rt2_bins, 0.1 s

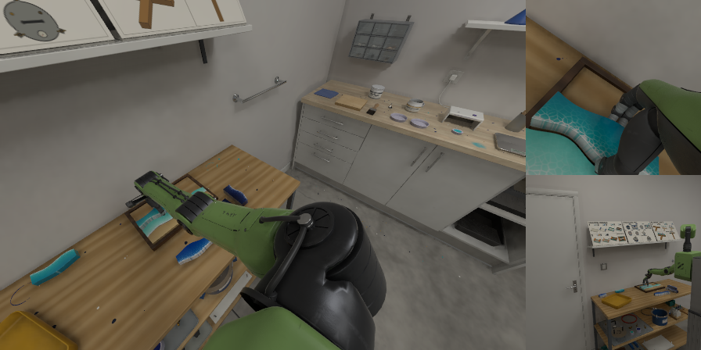R 713 -182 884, -16 5 -99, 98 -12 -16, 49, tips 15 13 124, 23 78 125, 6 78 125, -10 43 55. Base. Head -57 46. Camera 94 -68 1546, 38 -59 -72, -84 -54 0

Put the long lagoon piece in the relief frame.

0 128 128 127 128 128 128 163 128 128 128 128 128 128 128 128 128 128 128 128 128 128 128 128 128
